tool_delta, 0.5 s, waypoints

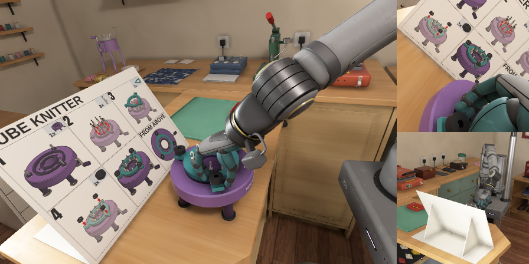R 1 304 324, 0 100 1, -85 0 53, 36, tips 13 15 104, 18 64 105, 3 64 106. Base. Camera 425, -6 52 85, 99 11 0

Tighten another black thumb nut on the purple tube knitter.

R500499500500501432501t500500500i500500500m500501500 B500500500
